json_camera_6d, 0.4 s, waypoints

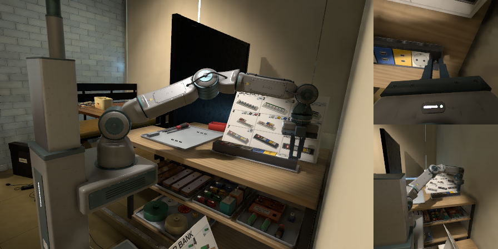R 402 111 795, -5 97 22, 94 12 -33, 15. Base. Camera 323, 5 -97 -22
{"arm": {"position": [0.402, 0.111, 0.795], "rotation": [0.345, -0.191, 0.919, 0.937, 0.123, -0.327], "gripper": 0.015}, "base": [0.000, 0.000, 0.000]}

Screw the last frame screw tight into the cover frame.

{"arm": {"position": [0.402, 0.112, 0.794], "rotation": [0.147, -0.211, 0.966, 0.988, 0.081, -0.132], "gripper": 0.015}, "base": [0.000, 0.000, 0.000]}
